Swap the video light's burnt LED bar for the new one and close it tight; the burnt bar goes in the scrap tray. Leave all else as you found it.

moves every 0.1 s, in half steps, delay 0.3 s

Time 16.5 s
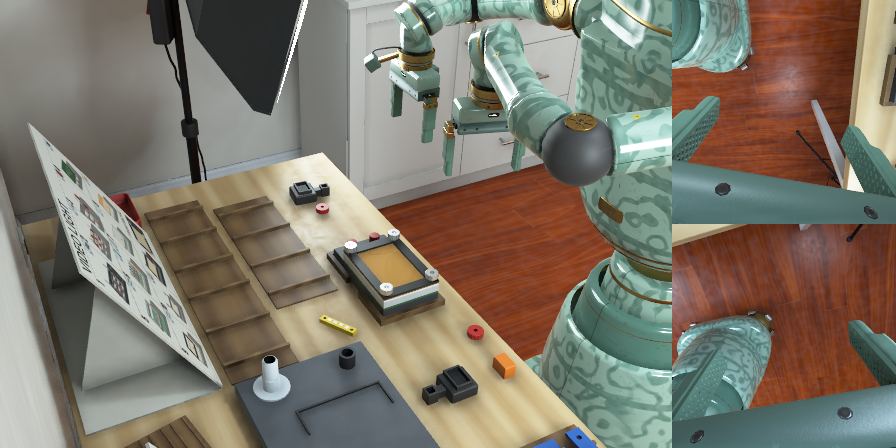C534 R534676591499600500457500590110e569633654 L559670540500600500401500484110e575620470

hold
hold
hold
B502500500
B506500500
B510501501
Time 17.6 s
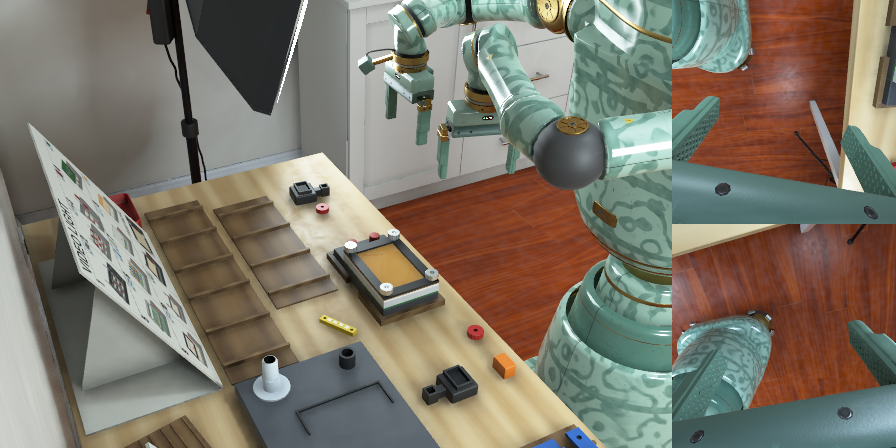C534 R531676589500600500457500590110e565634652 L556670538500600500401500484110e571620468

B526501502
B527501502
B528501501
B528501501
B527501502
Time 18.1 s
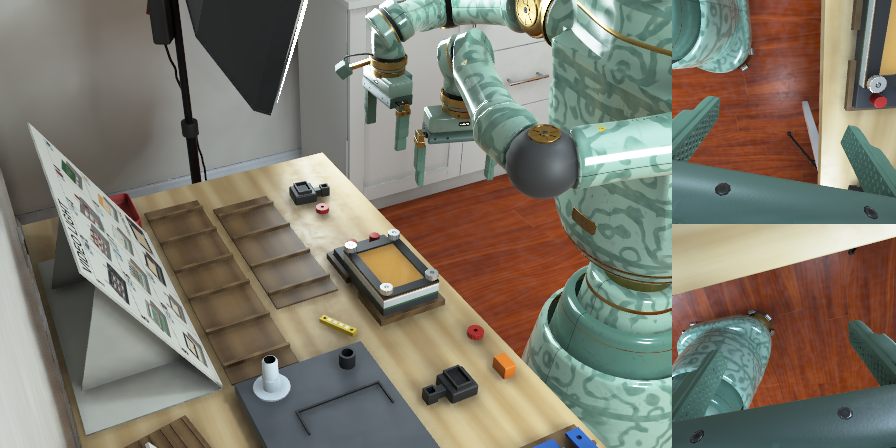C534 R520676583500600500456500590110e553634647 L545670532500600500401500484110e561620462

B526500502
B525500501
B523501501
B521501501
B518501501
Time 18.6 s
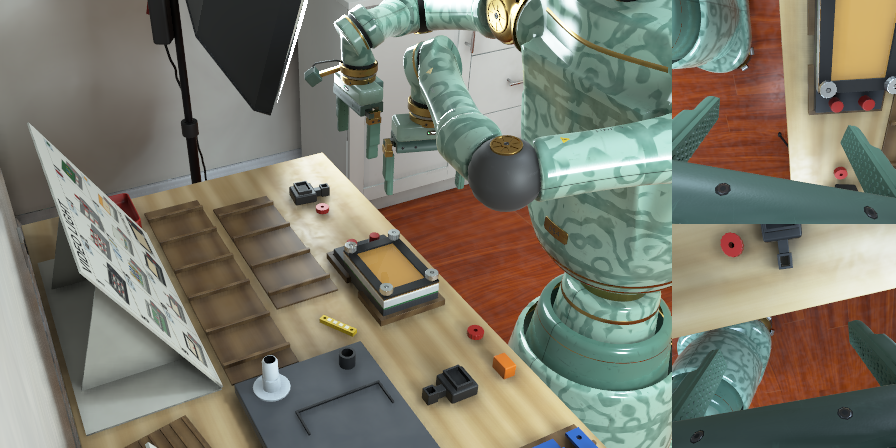C534 R506676576500600500456500590110e539634640 L532670525500600500401500483110e548620455

B514500501
B511500501
B507500501
hold
hold
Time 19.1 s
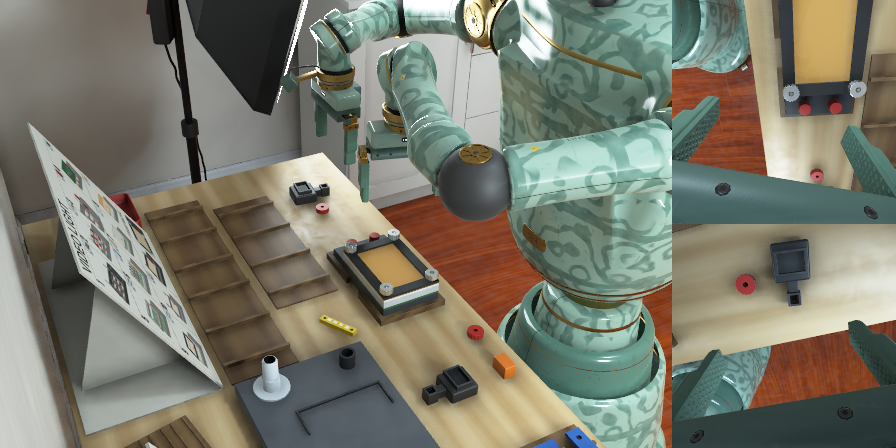C534 R496676571500600500456500590110e530634635 L522670520500600500401500483110e539620450

hold
hold
hold
hold
hold
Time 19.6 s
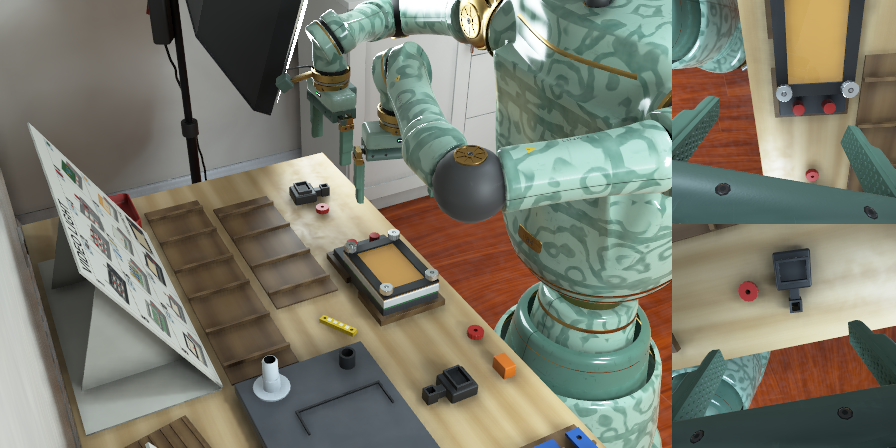C534 R495676571500600500455500590110e528634634 L521670519500600500402500483110e537620450

E486498
E459494
E425490
E397486
E382484
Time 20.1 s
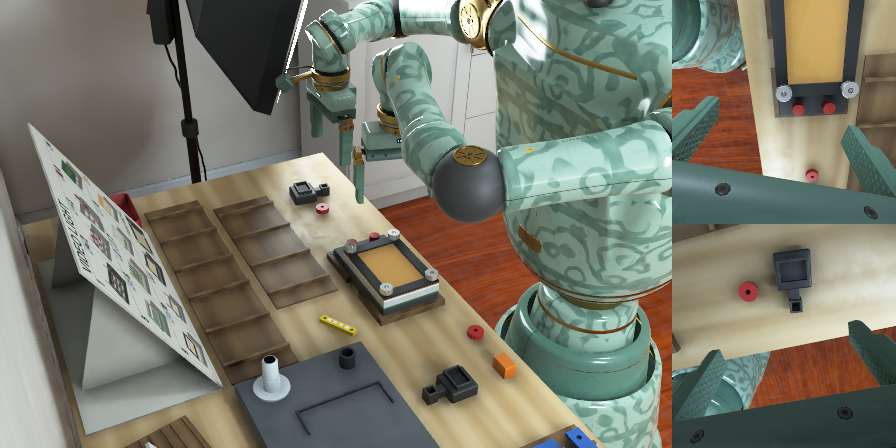C534 R495676571500600500455500589110e528634634 L521670519500600500402500483110e537620450

E386484
E407487
E442492
hold
hold
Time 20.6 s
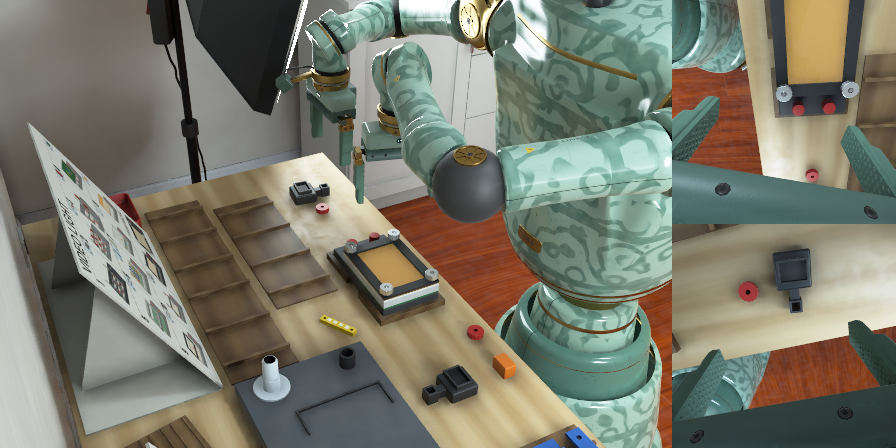C534 R495676571500600500455500590110e528634634 L521670519500600500402500483110e537620450

hold
hold
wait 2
L500524500500506500464
L500552500500514500460
L502570499500518500460
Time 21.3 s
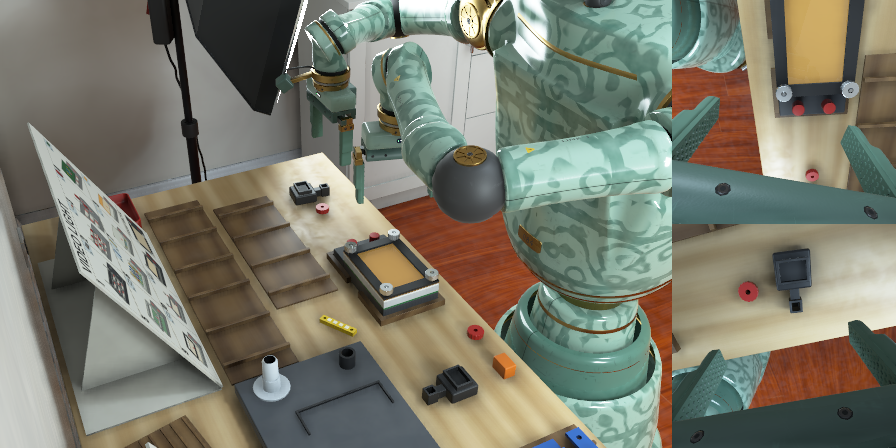C534 R495676571500600500455500590110e528634634 L521670519500600500402500483110e537620450

L502574499500520500460
L500562500500518500466
L500542500500512500500
L500522500
L500508500501502502476
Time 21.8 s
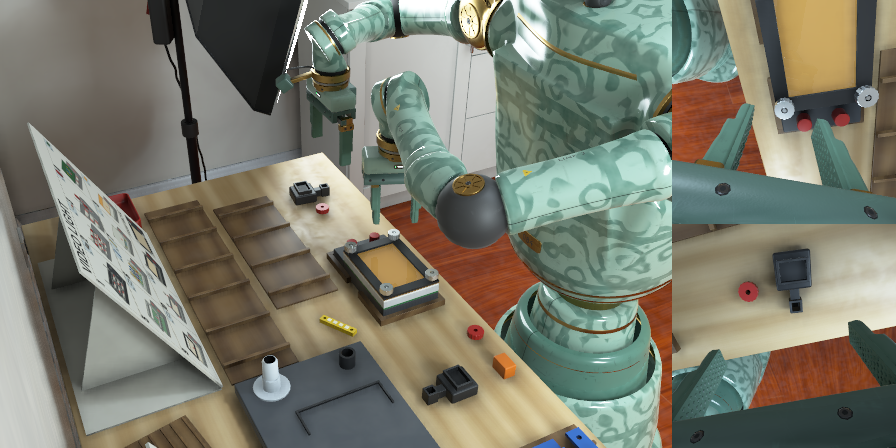C534 R495676571500600500455500590110e528634634 L521684519500600500400500495038e540632450

hold
L502498501500500500500
hold
L502498501500492500500
L502498501500450500500
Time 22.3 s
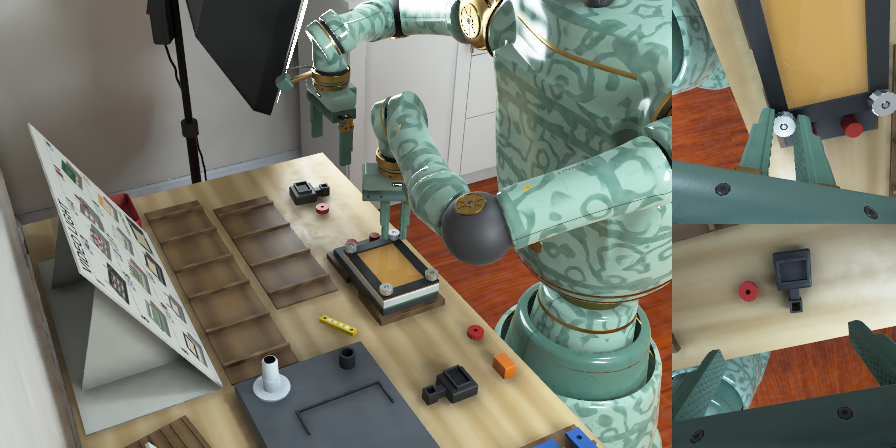C534 R495676571500600500455500589110e528634634 L521690519500600500400500501019e541637450

L502498499500406500500
L502500499500384500500
L502500499500378500500
L501500498500378500500e494476498
L500500500500380500500
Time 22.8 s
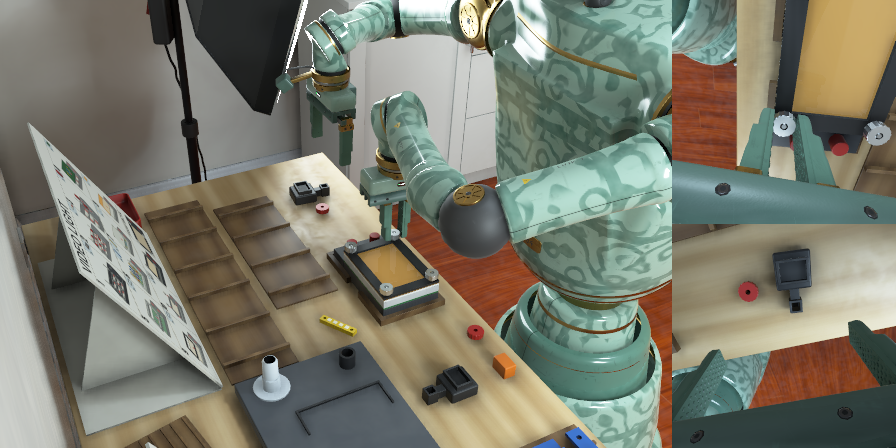C534 R495676571500600500455500590110e528634634 L521690519500600500406500466018e540634450

L501500498499380502500
L501500498499378502500
L501500498500378500500
L501500498500380500500
L502500499500380500500
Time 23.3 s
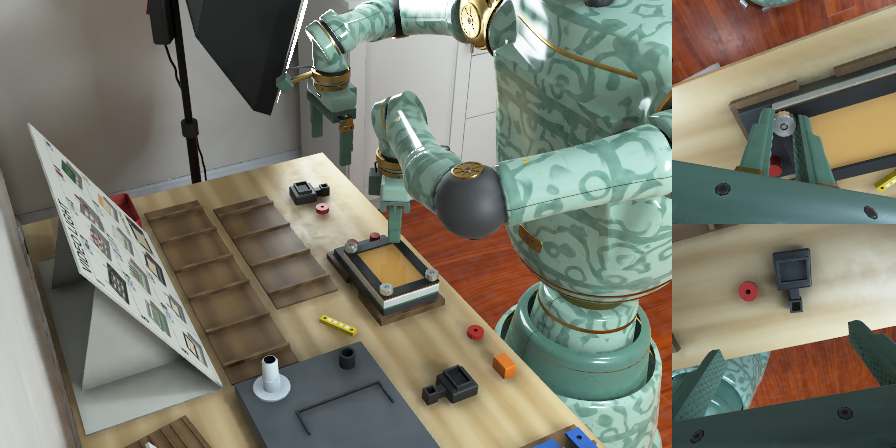C534 R495676571500600500455500590110e528634634 L521690519500600500501500400018e538627450

L502500499500380500500
L502500499500378500500
L502500499500378500500
L502500499500380500500
L502500499498380499500
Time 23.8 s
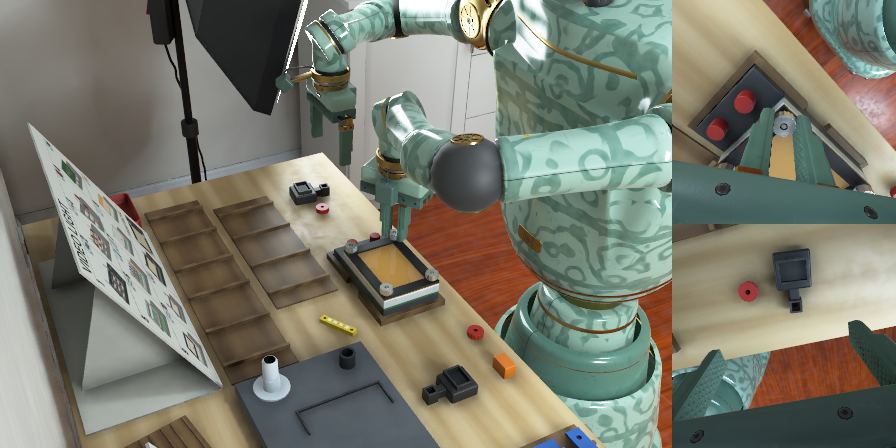C534 R495676571500600500455500590110e528634634 L521690519500600501591500458018e537617451

L502500499498380499500
L502500499500378500500
L502500499500378500500e500478508
L502500499500380500500e500488506
L502500499500380500500e500498500
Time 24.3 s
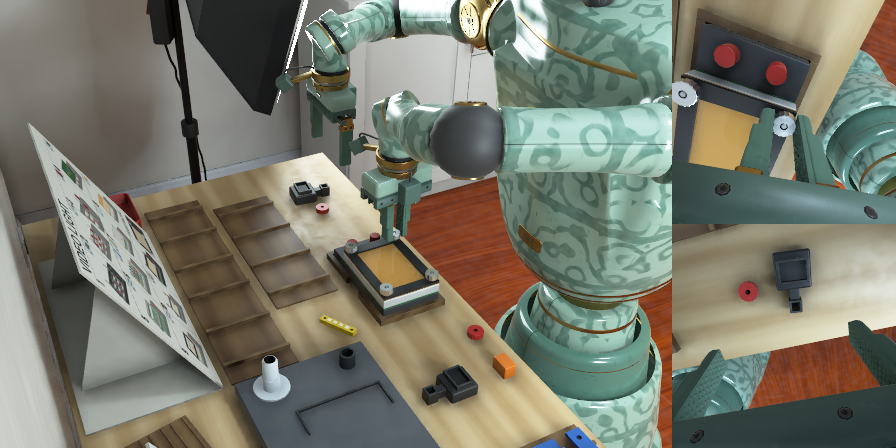C534 R495676571500600500455500589110e528634634 L521689520500600500584500555018e536608454

L502500499500380500500e499500502
L502500499500380500500e499500502
L502500499500388500500
L502500499498428499500
hold
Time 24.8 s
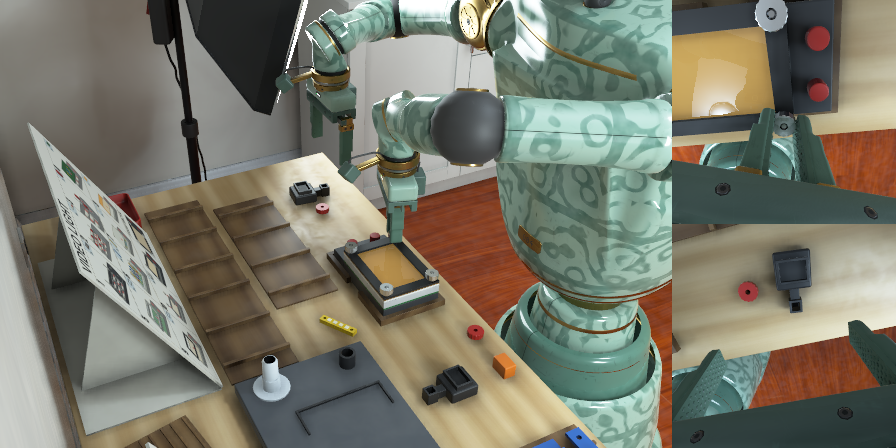C534 R495676571500600500455500590110e528634634 L521689520500600501476500597018e536604456

L502502499500496500500
hold
hold
L500500500500500500500
hold
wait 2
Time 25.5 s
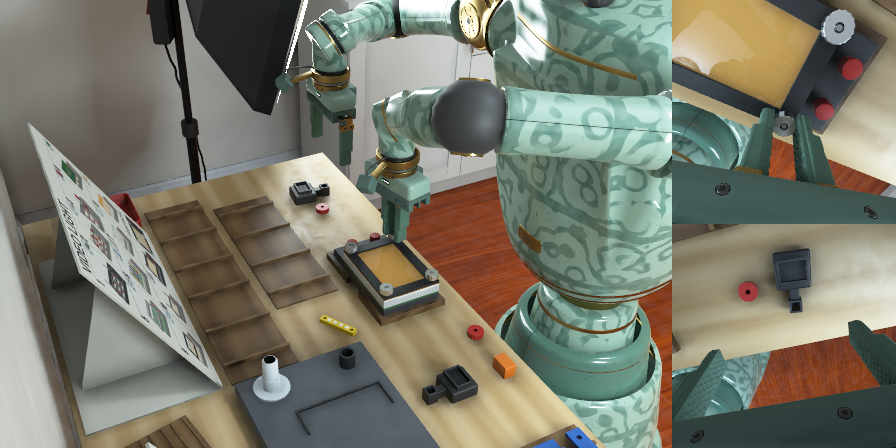C534 R495676571500600500455500590110e528634634 L521689520500600500437500578018e537602457

L500500500500500500500
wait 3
L500500500500500500515
L500500500500500500510
hold
hold
L502498501
L502498499500534500500
L502500499500582500500
